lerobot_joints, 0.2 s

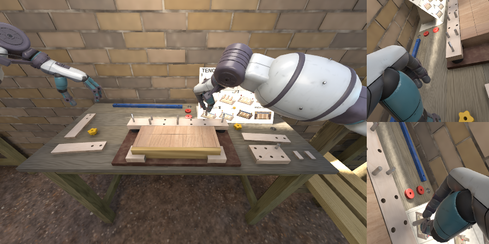R joints 121 37 -74 114 55 -78 27, 766 -17 141, 28 -21 -94, 73 68 6, 0, tips 21 45 153, 25 69 154, 9 56 79. L joints 107 78 -52 90 111 -82 -42, 691 529 174, 0 1 -100, -57 82 0, 68, tips 21 -14 153, 29 -102 155, 6 -102 155. Torso joints 283. Camera 263 14 427, 79 12 -60, 15 -99 0
{"right_j1.pos": 121.4, "right_j2.pos": 37.3, "right_j3.pos": -74.5, "right_j4.pos": 114.4, "right_j5.pos": 54.8, "right_j6.pos": -77.6, "right_j7.pos": 27.0, "right_grip.pos": 0, "right_thumb_x.pos": 20.7, "right_thumb_y.pos": 44.7, "right_thumb_z.pos": 152.6, "right_index_x.pos": 25.3, "right_index_y.pos": 68.5, "right_index_z.pos": 154.5, "right_middle_x.pos": 8.6, "right_middle_y.pos": 55.6, "right_middle_z.pos": 78.7, "left_j1.pos": 106.9, "left_j2.pos": 78.1, "left_j3.pos": -51.5, "left_j4.pos": 90.4, "left_j5.pos": 111.1, "left_j6.pos": -82.3, "left_j7.pos": -42.2, "left_grip.pos": 57, "left_thumb_x.pos": 21.4, "left_thumb_y.pos": -13.7, "left_thumb_z.pos": 153.0, "left_index_x.pos": 29.5, "left_index_y.pos": -102.3, "left_index_z.pos": 155.0, "left_middle_x.pos": 5.8, "left_middle_y.pos": -102.2, "left_middle_z.pos": 154.6, "t1.pos": 283.3}

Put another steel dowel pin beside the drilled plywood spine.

{"right_j1.pos": 120.7, "right_j2.pos": 36.8, "right_j3.pos": -74.8, "right_j4.pos": 114.1, "right_j5.pos": 53.5, "right_j6.pos": -76.9, "right_j7.pos": 27.3, "right_grip.pos": 0, "right_thumb_x.pos": 25.9, "right_thumb_y.pos": 60.7, "right_thumb_z.pos": 147.5, "right_index_x.pos": 27.3, "right_index_y.pos": 54.3, "right_index_z.pos": 148.8, "right_middle_x.pos": 8.6, "right_middle_y.pos": 54.8, "right_middle_z.pos": 79.2, "left_j1.pos": 106.9, "left_j2.pos": 78.2, "left_j3.pos": -51.5, "left_j4.pos": 90.4, "left_j5.pos": 111.1, "left_j6.pos": -82.2, "left_j7.pos": -42.2, "left_grip.pos": 57, "left_thumb_x.pos": 21.5, "left_thumb_y.pos": -13.1, "left_thumb_z.pos": 153.1, "left_index_x.pos": 29.4, "left_index_y.pos": -102.3, "left_index_z.pos": 155.0, "left_middle_x.pos": 5.9, "left_middle_y.pos": -102.4, "left_middle_z.pos": 154.7, "t1.pos": 283.4}
